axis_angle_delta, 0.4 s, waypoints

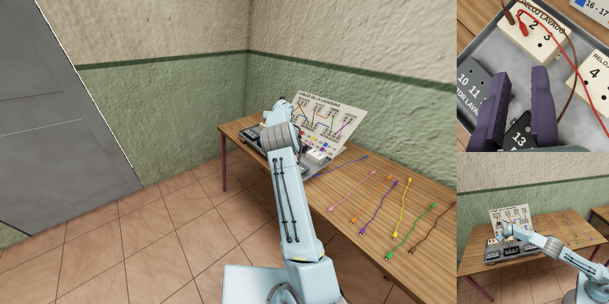R 864 -33 191, 79 -5 -60, -4 -100 3, 20. Base. Camera 25 190 620, 76 5 -65, 6 -100 0

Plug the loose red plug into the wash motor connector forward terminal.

position: -6.3 -4.4 0.5; rotation: -0.06 0.88 0.48 28.8
base: 0.0 0.0 0.0
